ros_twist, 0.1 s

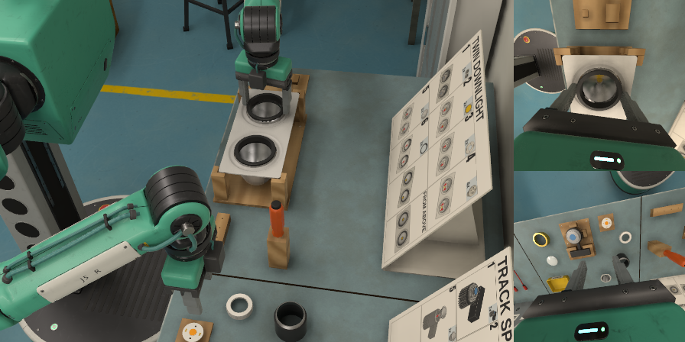R 501 -472 1033, 0 1 -100, 0 100 1, 50. L 492 86 903, 0 1 -100, 98 -17 0, 84. Base. Camera 738 -957 1868, -18 65 -74, 98 19 -6

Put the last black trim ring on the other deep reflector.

right_twist: {linear: {x: 0.000, y: 0.000, z: 0.000}, angular: {x: 0.00, y: 0.00, z: 0.00}}
right_gripper: {position: 0.050}
left_twist: {linear: {x: -0.002, y: 0.004, z: -0.012}, angular: {x: 0.00, y: 0.00, z: 0.00}}
left_gripper: {position: 0.079}
cmd_vel: {linear: {x: 0.000, y: 0.000}, angular: {z: 0.00}}
